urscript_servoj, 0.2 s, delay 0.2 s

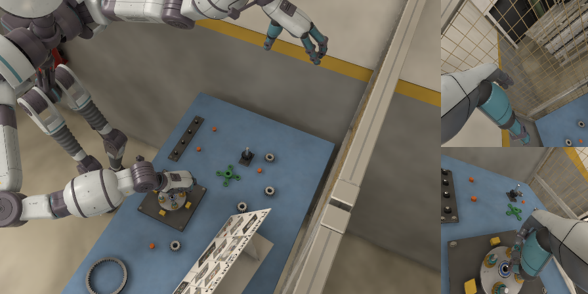R joints 80 45 -65 103 68 -58 0, 725 -98 50, 0 1 -100, 62 79 1, 4, tips 24 40 133, 27 73 135, 9 56 78. L joints 127 8 -35 42 22 -100 15, 952 189 668, 7 17 -98, -98 -15 -10, 119, tips 21 14 152, 30 -130 154, 6 -130 154. Torso joints 483. Camera 1253 -597 1458, -31 45 -84, 83 56 -1
servoj([1.3876, 0.7883, -1.1341, 1.7949, 1.1884, -1.0082, -0.0029]) # right
rq_move(246) # right
set_thumb([0.024, 0.040, 0.133]) # right
set_index([0.027, 0.073, 0.135]) # right
set_middle([0.009, 0.056, 0.078]) # right
servoj([2.2119, 0.1398, -0.6096, 0.7322, 0.3784, -1.7496, 0.2637]) # left
rq_move(0) # left
set_thumb([0.021, 0.014, 0.152]) # left
set_index([0.030, -0.130, 0.154]) # left
set_middle([0.006, -0.130, 0.154]) # left
set_torso([0.483])

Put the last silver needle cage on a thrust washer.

servoj([1.3752, 0.7863, -1.1370, 1.7879, 1.1804, -0.9952, -0.0088]) # right
rq_move(255) # right
set_thumb([0.025, 0.044, 0.131]) # right
set_index([0.028, 0.068, 0.133]) # right
